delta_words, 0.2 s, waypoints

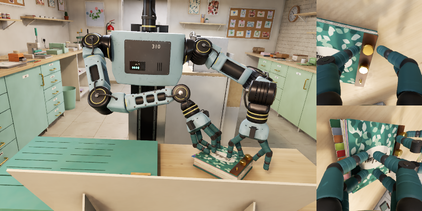R 206 387 668, 51 77 -39, 61 -64 -47, 7, tips 19 -9 129, 19 14 131, -19 14 131, -19 -9 129. L 311 383 611, 0 100 0, 86 0 -51, 28, tips 19 20 131, 19 -24 131, -19 -56 131, -19 56 131. Base. Camera 441, 1 33 94, 100 -4 0

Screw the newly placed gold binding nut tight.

R down 3 near 1 tipaway 0 open 6t500494502i500499500m500500500r500496502 L right 4 down 1 near 1 ccw 14 open 1t500501500i500500500m500500500r500501500 B500501500
